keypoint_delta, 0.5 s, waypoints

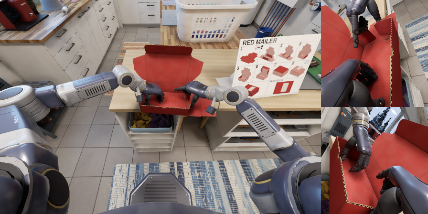R 120 471 398, -32 91 26, -70 -42 58, 73, tips 16 -13 123, 15 106 124, 6 44 75, -10 40 67, -21 39 60. L -32 508 394, 0 100 0, -91 0 -42, 44, tips 15 -17 124, 21 -76 125, 4 -77 125, -12 -77 121, -28 -79 109. Base. Head 0 54. Camera 1425, 0 81 58, 100 0 0

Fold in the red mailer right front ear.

R435501514520498482540522502t499502500i500500500m500500500r500500500l501500501 L500508498496500498504500502t503501500i500497500m500499500r500500500 B499499500
